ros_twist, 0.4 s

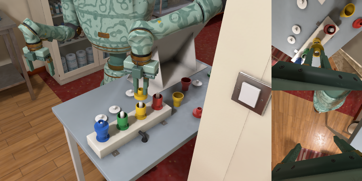R 332 -250 84, 0 0 -100, 0 100 0, 110. L 428 287 172, 0 0 -100, 3 100 0, 23. Base. Camera 1072 511 675, -75 -28 -60, -35 94 -1

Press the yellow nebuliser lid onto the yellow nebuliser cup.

right_twist: {linear: {x: 0.000, y: 0.000, z: 0.000}, angular: {x: 0.00, y: 0.00, z: 0.00}}
right_gripper: {position: 0.110}
left_twist: {linear: {x: 0.000, y: 0.001, z: -0.066}, angular: {x: 0.00, y: 0.00, z: 0.02}}
left_gripper: {position: 0.012}
cmd_vel: {linear: {x: 0.000, y: 0.000}, angular: {z: 0.000}}
